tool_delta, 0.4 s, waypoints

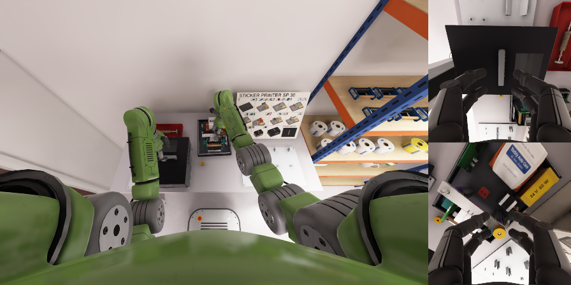R 44 714 489, 1 100 1, 69 -1 72, 31, tips 18 -24 147, 18 23 147, -18 24 147, -18 -24 147. L -251 632 308, 0 100 0, 0 0 100, 46, tips 18 31 147, 18 -31 147, -18 -31 146, -18 31 147. Base. Head 0 60. Camera 827, 0 87 50, 100 0 0

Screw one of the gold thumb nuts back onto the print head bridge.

R500499502500500500501t500500500i500500500m500500500r500500500 L500500500500500500501t500499500i500500499m500500500r500500500 B500500500
